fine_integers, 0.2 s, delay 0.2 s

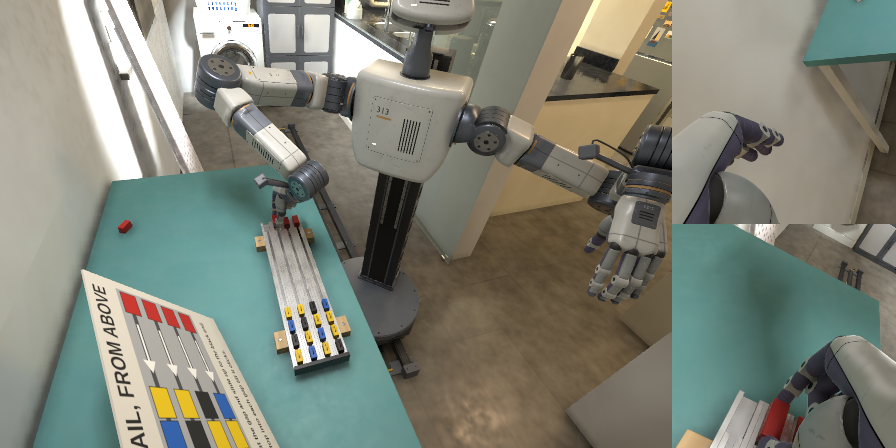R 389 -230 54, 17 -19 -97, -73 -68 0, 17, tips 15 24 124, 15 67 125, 6 45 62, -10 43 56, -22 42 51. L 407 463 241, 0 0 -100, -100 0 0, 96, tips 15 12 123, 21 -106 124, 4 -106 125, -13 -107 122, -28 -104 102. Base. Camera 978 188 663, -70 -28 -66, -43 90 7
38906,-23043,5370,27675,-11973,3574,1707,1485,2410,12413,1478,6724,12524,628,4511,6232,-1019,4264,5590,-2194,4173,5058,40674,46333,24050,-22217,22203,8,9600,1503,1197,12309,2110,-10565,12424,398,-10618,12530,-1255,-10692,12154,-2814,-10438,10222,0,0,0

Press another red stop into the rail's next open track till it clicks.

38624,-22861,5163,27677,-11970,3571,196,1620,4475,11908,1812,4798,11894,629,4514,6226,-1030,4286,5565,-2155,4174,5056,40673,46333,24050,-22216,22205,12,9600,1500,1195,12309,2112,-10564,12424,398,-10617,12530,-1257,-10692,12153,-2816,-10437,10222,-10,-12,-1
